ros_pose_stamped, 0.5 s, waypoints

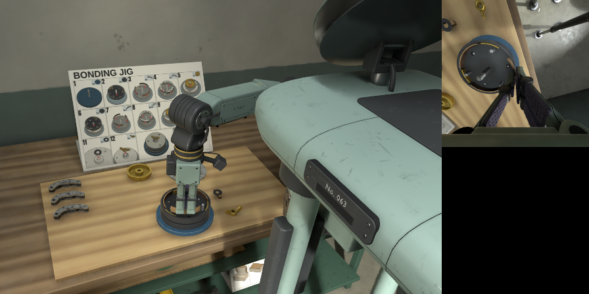R 424 203 103, 0 0 -100, -95 30 0, 2. Base. Camera -271 462 726, 77 -37 -52, -39 -92 8
pose: {position: {x: 0.4239, y: 0.2031, z: 0.1028}, orientation: {x: -0.592, y: 0.806, z: 0.001, w: 0.002}}
gripper: {position: 0.0016}
base: {forward: 0.0000, left: 0.0000, turn_left: 0.000}

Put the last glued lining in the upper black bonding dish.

pose: {position: {x: 0.4290, y: 0.1826, z: 0.0967}, orientation: {x: -0.697, y: 0.717, z: 0.002, w: -0.001}}
gripper: {position: 0.0007}
base: {forward: -0.0005, left: 0.0004, turn_left: 0.000}
